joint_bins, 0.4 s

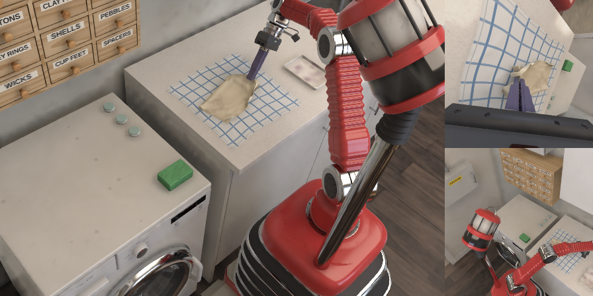R joints 29 37 78 27 90 -44, 565 -154 965, -11 58 -81, -14 80 59, 3. Camera -255 931 2120, 42 -50 -76, -69 -72 10

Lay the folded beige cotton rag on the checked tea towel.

134 144 118 133 135 122 39
